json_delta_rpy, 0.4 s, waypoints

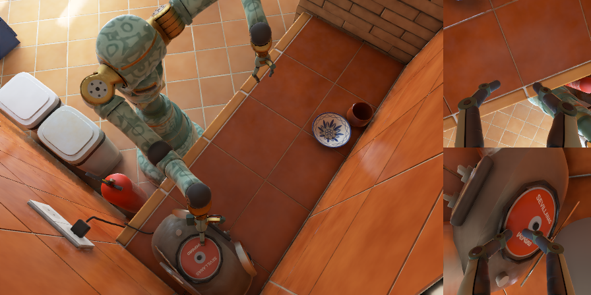R 564 -318 152, 38 -46 -80, 51 -62 60, 10, tips 0 -10 96, 0 11 96. L 402 238 158, 31 -15 -94, -42 -91 0, 37, tips 0 24 97, 0 -24 97. Camera 648 -319 1093, -21 26 -94, 80 60 -1

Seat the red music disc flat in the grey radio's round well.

{"right": {"position": {"x": 6.2, "y": -11.4, "z": -3.3}, "rotation": {"roll": 3.1, "pitch": 2.2, "yaw": 1.5}, "grip": 0.13, "thumb": {"thumb_x": 0.0, "thumb_y": -1.3, "thumb_z": -0.2}, "index": {"index_x": 0.0, "index_y": -0.2, "index_z": -0.3}}, "left": {"position": {"x": -1.0, "y": 1.4, "z": 0.1}, "rotation": {"roll": -0.1, "pitch": 0.0, "yaw": 0.0}, "thumb": {"thumb_x": 0.0, "thumb_y": 0.5, "thumb_z": 0.0}, "index": {"index_x": 0.0, "index_y": -0.6, "index_z": -0.1}}}
